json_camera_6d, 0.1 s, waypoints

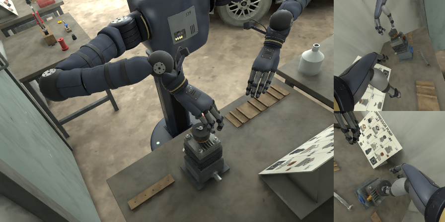R 110 23 771, 16 66 74, 85 29 -44, 63, tips 20 28 126, 21 105 124, 4 107 126, -14 80 124, -28 101 104. L 316 -96 894, 2 75 66, 52 -57 64, 96, tips 15 14 122, 21 -109 123, 4 -109 124, -13 -109 121, -28 -107 100. Base. Camera 894, -16 -66 -74
{"right": {"position": [0.110, 0.023, 0.771], "rotation": [0.502, -0.697, 0.512, 0.850, 0.289, -0.441], "gripper": 0.063, "thumb": [0.020, 0.028, 0.126], "index": [0.021, 0.105, 0.124], "middle": [0.004, 0.107, 0.126], "ring": [-0.014, 0.080, 0.124], "little": [-0.028, 0.101, 0.104]}, "left": {"position": [0.316, -0.096, 0.894], "rotation": [-0.855, -0.328, 0.401, 0.518, -0.569, 0.639], "gripper": 0.096, "thumb": [0.015, 0.014, 0.122], "index": [0.021, -0.109, 0.123], "middle": [0.004, -0.109, 0.124], "ring": [-0.013, -0.109, 0.121], "little": [-0.028, -0.107, 0.100]}, "base": [0.000, 0.000, 0.000]}

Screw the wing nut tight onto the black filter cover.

{"right": {"position": [0.110, 0.024, 0.772], "rotation": [0.598, -0.659, 0.457, 0.786, 0.368, -0.497], "gripper": 0.059, "thumb": [0.020, 0.032, 0.125], "index": [0.021, 0.105, 0.125], "middle": [0.004, 0.107, 0.126], "ring": [-0.013, 0.068, 0.123], "little": [-0.028, 0.103, 0.103]}, "left": {"position": [0.316, -0.097, 0.895], "rotation": [-0.858, -0.325, 0.399, 0.514, -0.574, 0.638], "gripper": 0.096, "thumb": [0.015, 0.015, 0.122], "index": [0.021, -0.108, 0.123], "middle": [0.004, -0.109, 0.124], "ring": [-0.013, -0.110, 0.121], "little": [-0.028, -0.108, 0.100]}, "base": [0.000, 0.000, 0.000]}
